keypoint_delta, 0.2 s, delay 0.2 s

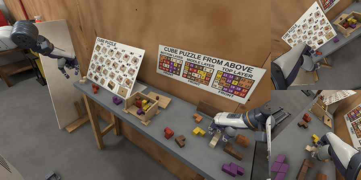R 330 475 333, 0 100 0, -70 0 71, 8, tips 15 30 125, 15 63 126, 6 44 74, -10 40 66, -22 39 60. L -302 313 562, 0 100 0, -65 0 -76, 14, tips 15 -26 125, 15 -68 125, 6 -43 74, -10 -40 66, -22 -39 59. Camera 516, 0 59 81, 100 0 0

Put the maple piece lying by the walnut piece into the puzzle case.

R497465502493500505505500494t500509498i501496498m500500495r500500495l501501496 L500500500t500500500i500500500m500500500r500500500l501500499
